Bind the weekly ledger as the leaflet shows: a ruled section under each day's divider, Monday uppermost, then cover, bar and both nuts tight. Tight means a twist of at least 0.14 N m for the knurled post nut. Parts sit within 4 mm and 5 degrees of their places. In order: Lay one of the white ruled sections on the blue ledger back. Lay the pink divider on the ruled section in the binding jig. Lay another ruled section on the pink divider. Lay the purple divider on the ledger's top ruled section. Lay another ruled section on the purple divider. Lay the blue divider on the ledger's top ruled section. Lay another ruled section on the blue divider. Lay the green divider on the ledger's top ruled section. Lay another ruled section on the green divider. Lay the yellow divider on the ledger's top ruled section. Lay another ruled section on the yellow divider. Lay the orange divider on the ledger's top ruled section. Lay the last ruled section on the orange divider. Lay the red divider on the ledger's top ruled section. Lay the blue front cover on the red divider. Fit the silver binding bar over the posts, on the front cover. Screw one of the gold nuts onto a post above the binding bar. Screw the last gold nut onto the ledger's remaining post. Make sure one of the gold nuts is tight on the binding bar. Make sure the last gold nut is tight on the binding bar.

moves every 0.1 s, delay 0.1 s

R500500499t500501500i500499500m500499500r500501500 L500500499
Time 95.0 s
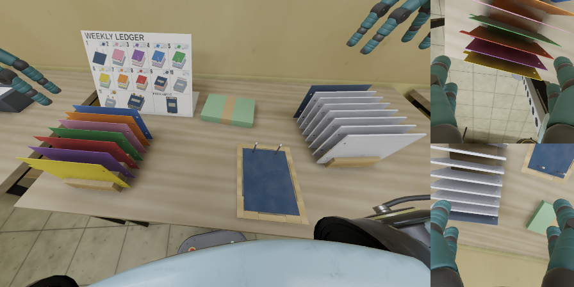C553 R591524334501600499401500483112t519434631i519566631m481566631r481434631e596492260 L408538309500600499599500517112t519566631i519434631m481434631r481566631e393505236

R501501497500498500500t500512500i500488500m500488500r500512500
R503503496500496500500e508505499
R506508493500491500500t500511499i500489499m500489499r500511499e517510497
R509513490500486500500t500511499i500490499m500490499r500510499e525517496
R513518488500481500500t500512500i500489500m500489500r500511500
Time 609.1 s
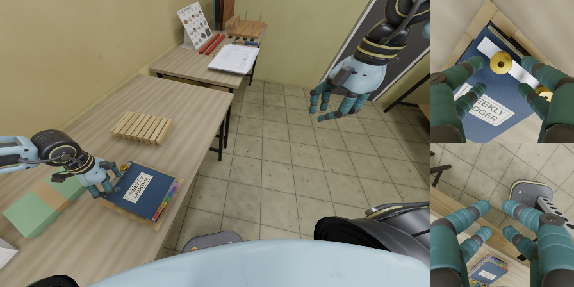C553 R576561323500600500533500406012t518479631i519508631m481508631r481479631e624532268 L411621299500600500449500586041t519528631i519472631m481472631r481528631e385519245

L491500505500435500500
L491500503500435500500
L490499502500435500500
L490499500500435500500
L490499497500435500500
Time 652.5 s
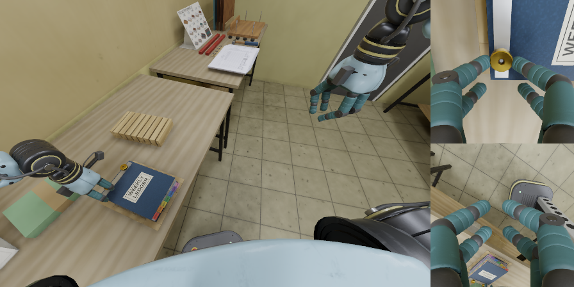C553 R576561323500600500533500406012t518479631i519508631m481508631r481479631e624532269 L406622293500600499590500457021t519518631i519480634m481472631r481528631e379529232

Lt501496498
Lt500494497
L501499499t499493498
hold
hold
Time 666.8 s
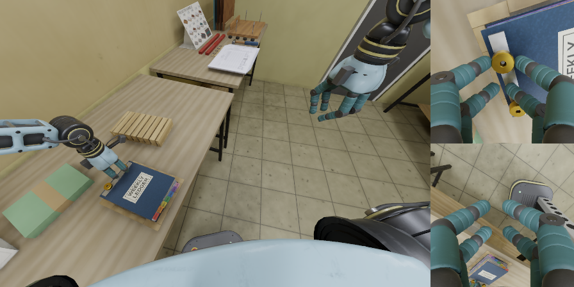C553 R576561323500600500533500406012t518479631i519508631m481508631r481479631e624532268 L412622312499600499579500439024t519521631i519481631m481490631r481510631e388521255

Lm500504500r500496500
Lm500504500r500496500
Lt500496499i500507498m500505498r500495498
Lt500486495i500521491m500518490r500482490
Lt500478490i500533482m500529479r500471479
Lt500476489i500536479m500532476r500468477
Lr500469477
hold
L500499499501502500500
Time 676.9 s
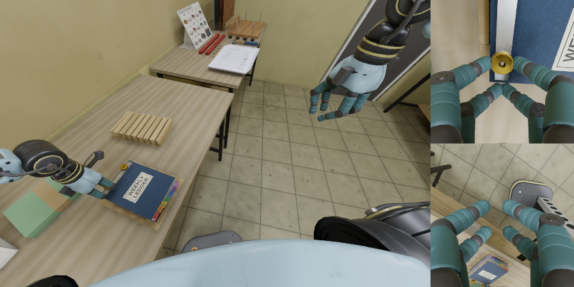C553 R576561323500600500533500406012t518479631i519508631m481508631r481479631e624532268 L407622293500600499595500468019t519517630i519482630m481495630r481504630e382522237

hold
hold
hold
L500499499500503500500
L500499499500506500500
L499499500501509500500
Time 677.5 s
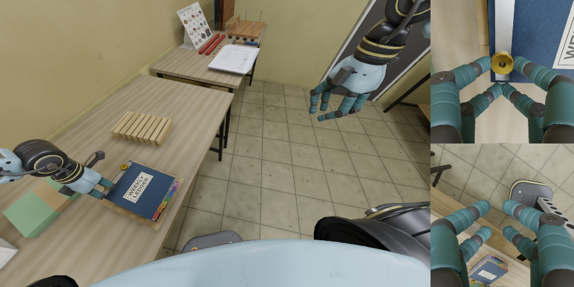C553 R576561323500600500533500406012t518479631i519508631m481508631r481479631e624532269 L407622293500600499594500465019t519517630i519482630m481495630r481504630e382522237

L499499500501511500500
L499499500501513500500
L499499500500514500500
L499499500500514500500
L499499500500514500500
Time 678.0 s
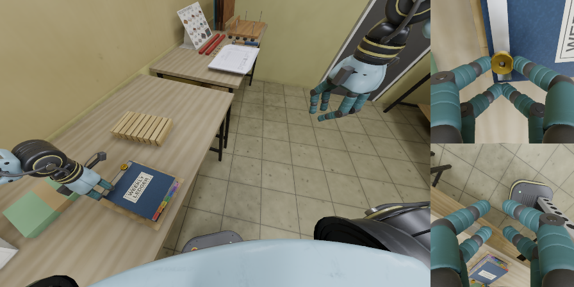C553 R576561323500600500533500406012t518479631i519508631m481508631r481479631e624532268 L406622293500600500587500452019t519517630i519482630m481495630r481504630e381523236

L499499500500512500500
L500499500500510500500
hold
L500499498500504500500
Lt500481492i501532483m500529480r500470479
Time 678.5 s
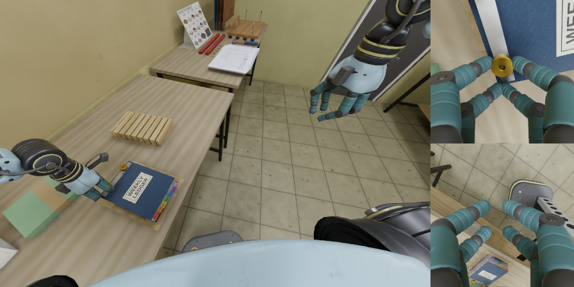C553 R576561323500600500533500406012t518479631i519508631m481508631r481479631e624532268 L406622294500600499580500440018t519517630i519483630m481495630r481504630e381523235

Lt500480490i501533481m500530478r500469477
Lt500478490i501535480m500532477r500468476
Lt499478490i501535480
L500499498t500511500i500496499m500496499r500502498
Lt500515500i500492499m500493500r500507500
Lt500515499i500493499m500493500r500507500
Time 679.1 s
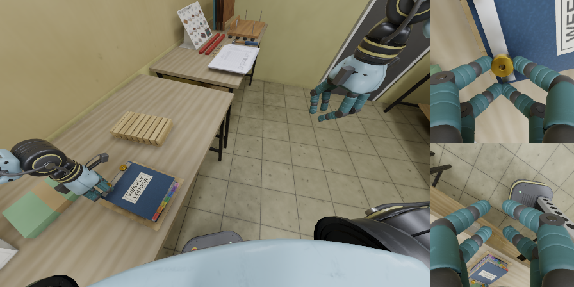C553 R576561323500600500533500406012t518479631i519508631m481508631r481479631e624532268 L406622294500600500580500439029t519524630i519480630m481492630r481507629e381523235

Lt500508500i500491500m500491501r500509501
Lt500499501i500493501m500491501r500510501
Li500496501r500508501
Li500499501
L500500499
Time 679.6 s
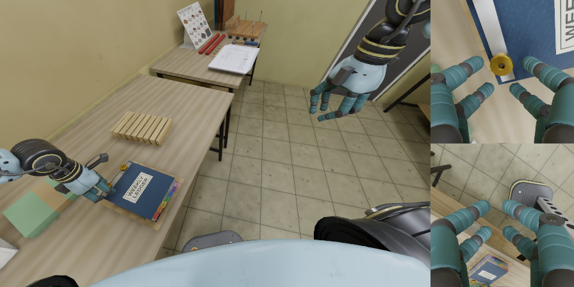C553 R576561323500600500533500406012t518479631i519508631m481508631r481479631e624532268 L406622294500600500580500439041t519529630i519471631m481481631r481519631e381523235

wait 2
L500499499500497500500
L501499498500493500500t500500501
L501499497500487500500
L501499497500483500500
L501499497500480500500
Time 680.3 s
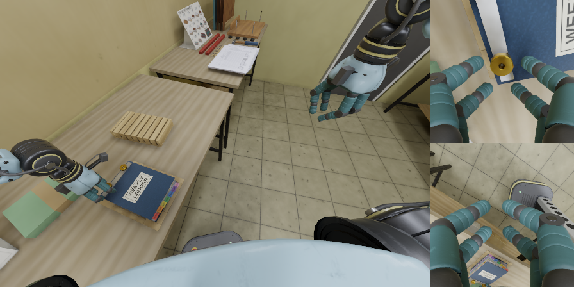C553 R576561323500600500533500406012t518479631i519508631m481508631r481479631e624532268 L406622293500600500584500446041t519529631i519472631m481481631r481519631e381523235

L502499496500479500500
L502500496500479500500
L503500497500479500500
L503500498500479500500
L504500498500479500500
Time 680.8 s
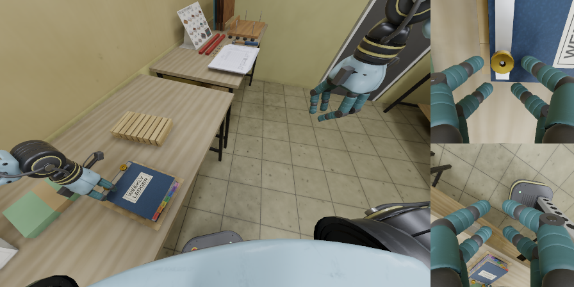C553 R576561323500600500533500406012t518479631i519508631m481508631r481479631e624532268 L407622292500600499596500472041t519529631i519472631m481481631r481519631e382522235

L504499498500478500500
L504499499500479500500
L503499499500482500500
L502499499500486500500
L501500499500491500500
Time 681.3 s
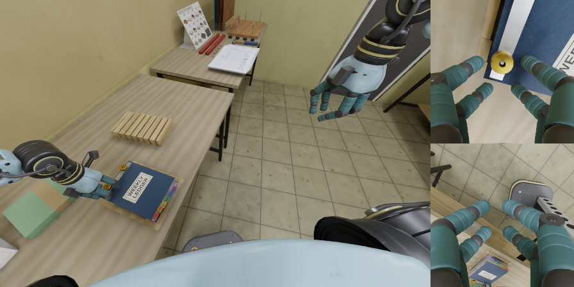C553 R576561323500600500533500406012t518479631i519508631m481508631r481479631e624532268 L408622292500600499600500500041t519529631i519472631m481481631r481519631e382521236

hold
hold
L500499499
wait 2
Lt500495500i500505500m500505500r500495500
hold
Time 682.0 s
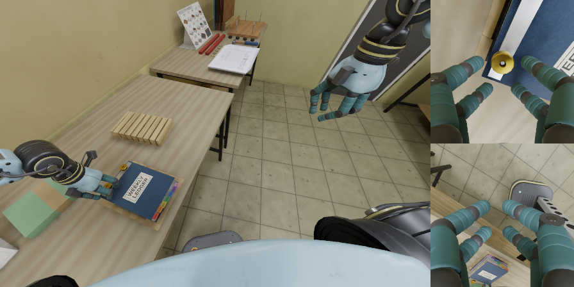C553 R576561323500600500533500406012t518479631i519508631m481508631r481479631e624532268 L408622292500600499600500506041t519529631i519472631m481481631r481519631e382521236

Lt500494500
Lt500494500i500504500m500505500r500495500
Lt500494500i500504500m500505500r500495500
Lt500494500i500504500m500505500r500495500
Lt500499499i500504500m500505500r500495500
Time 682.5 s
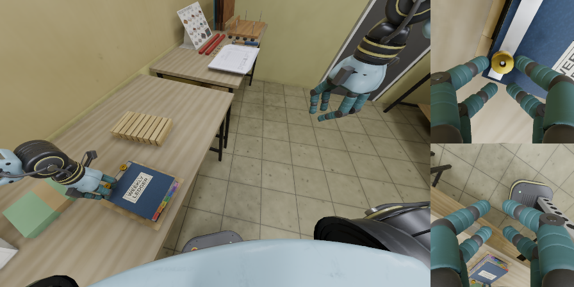C553 R576561323500600500533500406012t518479631i519508631m481508631r481479631e624532268 L408622292500600499600500506025t519520632i519479631m481488631r481511631e382521236

Lt500500499i500504500m500505500r500495500
Li500499500m500505500r500495500
Lt500499500i500501500m500501500r500499500
Lt500489497i500515495m500513493r500487493
Lt500480492i500529487m500526483r500474483
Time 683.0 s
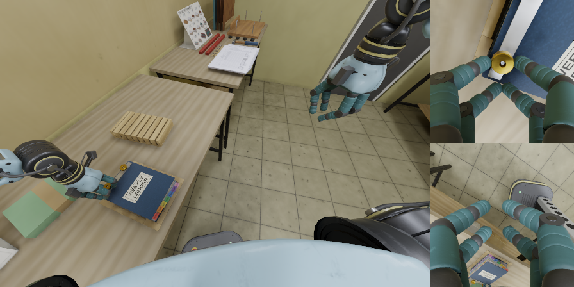C553 R576561323500600500533500406012t518479631i519508631m481508631r481479631e624532268 L408622292500600499600500506022t519519631i519481631m481494631r481506631e382521236

Lt499475487i500536479m500532475r500468475
Lt499476488m500531477r500469477
Lm500531477r500469477
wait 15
L499499498500502500500
L499499498500504500500
L499500498500508500500e501498501
L498500498501510500500
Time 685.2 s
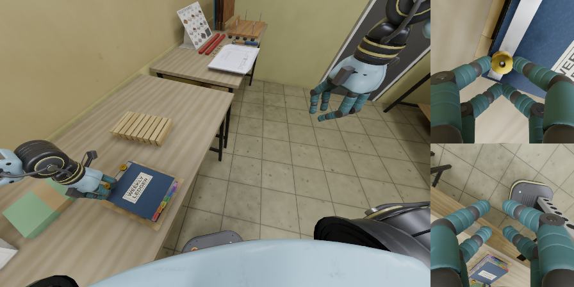C553 R576561323500600500533500406012t518479631i519508631m481508631r481479631e624532268 L408622292500600499600500504019t518517630i519482631m481495630r481505630e382521236

L498500498501512500500
L498499499500513500500
L497499499500513500500
L497499500500513500500
L498500500500511500500t501480491i499533481m500528480r500471480
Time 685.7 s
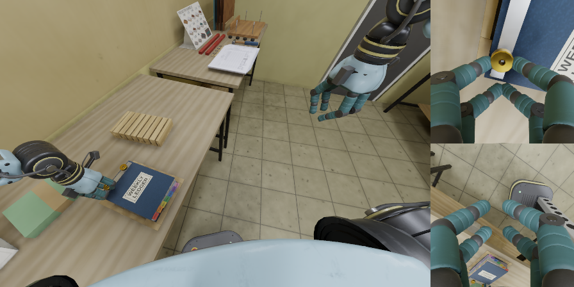C553 R576561323500600500533500406012t518479631i519508631m481508631r481479631e624532269 L407622292500600499599500488018t518517630i519483631m481495630r481505630e382521236

L499500500500509500500t501478490i499534480m500530478r500470478
Lt500477489i499535479m500531477r500469477
Li499536479
Li499536479
hold
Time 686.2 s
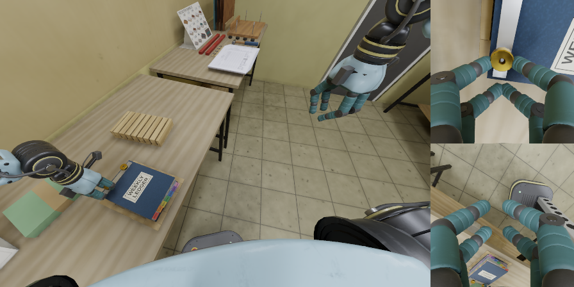C553 R576561323500600500533500406012t518479631i519508631m481508631r481479631e624532269 L407622292500600499598500479018t519517630i519483631m481495630r481505630e382521236

Li499536479
Li499536478
Lt500510500i500496499m500496499r500504499
Lt500515500i500491500m500493500r500507500
Lt500515499m500492500r500507500
Lt500513499i500490500m500491501r500509501
Lt500504500i500490500m500490501r500510501
Lt500499501i500494500m500490501r500510501
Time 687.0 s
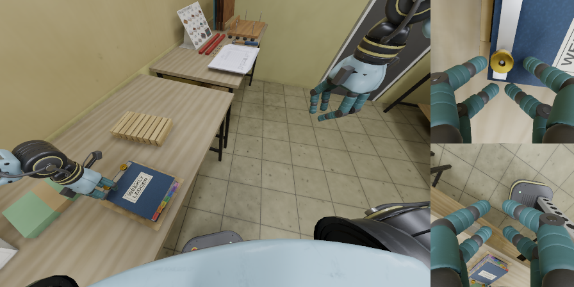C553 R576561323500600500533500406012t518479631i519508631m481508631r481479631e624532268 L407622292500600499598500479045t519534629i519473630m481486630r481514630e382521236

Lt500497502i500498501m500489501r500510501
Lm500489501r500511501
hold
Lr500506500
hold
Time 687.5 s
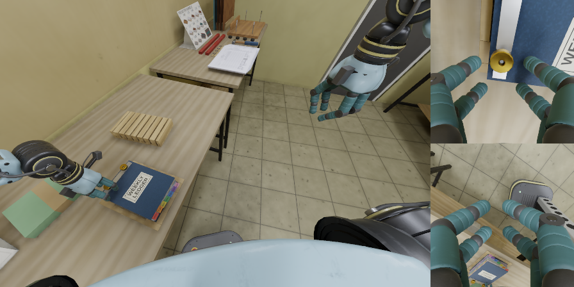C553 R576561323500600500533500406012t518479631i519508631m481508631r481479631e624532268 L407622292500600499598500479047t519532631i519469631m481472631r481528631e382521236

hold
Rt500493500i500520500m500520500r500493500 L500492499t500511500i500489500m500487500r500513500
Rt500481500i500532500m500532500r500481500 L500484498t500522500i500478500m500476500r500523500
Rt500470500i500540500m500540500r500471500 L499470495t500519500r500521500
Rt500476499i500530499m500530499r500475499 L497460489
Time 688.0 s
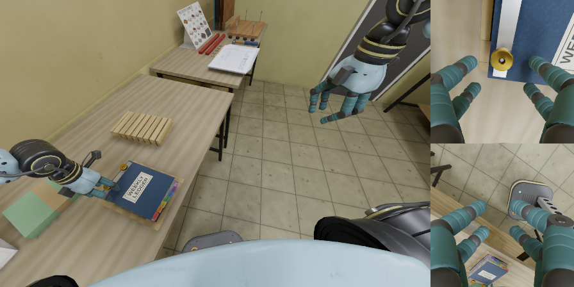C553 R576561323500600500533500406046t518466632i519529632m481529632r481468632e624532268 L407619292500600499598500479075t519547632i519455632m481456632r481544632e382520233

Ri500518499r500484499 L492453479e511477458
L487451468
L484452460500499500500
L484454455
L484455452499498500500e534482435
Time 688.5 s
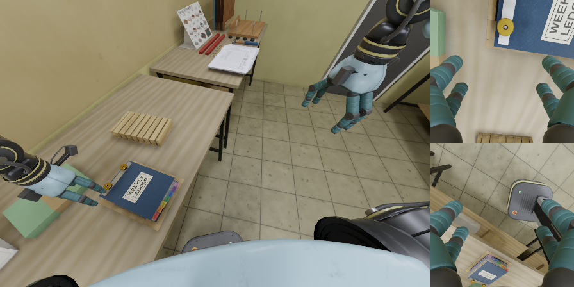C553 R576561323500600500533500406088t518448631i519552631m481552631r481447631e624532268 L403601283500600501598500479090t519553631i519447631m481447631r481553631e390510213

L483456451e531498433
L483458452498498500500e527513435
L483462456e522523442
L486469464e515526456
L489478473e508524470
